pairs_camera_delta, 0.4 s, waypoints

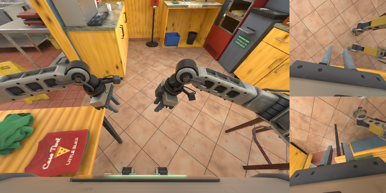R 56 44 453, -34 58 74, -1 79 -62, 32. L -132 48 453, 34 58 74, -1 79 -61, 32. Base. Head 0 52. Camera 516, 0 -62 -79

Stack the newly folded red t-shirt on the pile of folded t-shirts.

R: position x=+1 y=+1 z=-1 rotation rx=+0.2 ry=-0.2 rz=-0.1 | L: position x=+0 y=+1 z=-1 rotation rx=-0.2 ry=+0.3 rz=+0.2 | base forward=+2 left=+0 turn_left=+1.1 | head pan=+0.6 tilt=+0.2
